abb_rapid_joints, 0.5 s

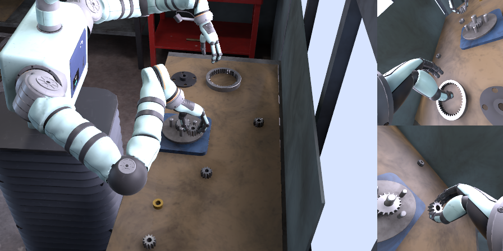R joints 67 52 -51 131 89 -126 126, 451 -122 969, 1 0 -100, 100 -3 1, 25, tips 13 20 104, 20 56 105, 5 59 105. L joints 45 62 -17 111 109 -92 21, 492 232 990, 0 0 -100, -63 78 0, 47, tips 13 -9 105, 20 -69 105, 5 -69 105. Torso joints 231. Camera 484 -1050 1822, -4 74 -67, 100 5 0
T_ROB_R: MoveAbsJ [66.8,52.0,-51.2,130.9,88.8,-125.7,125.8], vmax, fine, tool0;
T_ROB_R: g_MoveTo 25.0;
T_ROB_R: Set_thumb [13.0,19.8,104.4];
T_ROB_R: Set_index [20.4,56.2,105.0];
T_ROB_R: Set_middle [5.5,58.5,105.1];
T_ROB_L: MoveAbsJ [44.6,62.3,-17.3,111.5,109.1,-92.5,21.0], vmax, fine, tool0;
T_ROB_L: g_MoveTo 47.3;
T_ROB_L: Set_thumb [12.7,-9.4,104.6];
T_ROB_L: Set_index [19.8,-69.1,105.3];
T_ROB_L: Set_middle [5.2,-69.5,105.3];
Set_torso [230.6];

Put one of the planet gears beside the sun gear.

T_ROB_R: MoveAbsJ [84.3,35.2,-64.0,124.0,101.3,-137.0,150.4], vmax, fine, tool0;
T_ROB_R: g_MoveTo 10.0;
T_ROB_R: Set_thumb [13.2,32.6,101.4];
T_ROB_R: Set_index [19.8,52.2,104.0];
T_ROB_R: Set_middle [5.4,50.8,102.4];
T_ROB_L: MoveAbsJ [44.4,62.2,-17.3,111.5,109.0,-92.4,20.9], vmax, fine, tool0;
T_ROB_L: g_MoveTo 47.5;
T_ROB_L: Set_thumb [12.4,-8.6,104.6];
T_ROB_L: Set_index [19.8,-69.6,104.5];
T_ROB_L: Set_middle [5.3,-69.3,105.3];
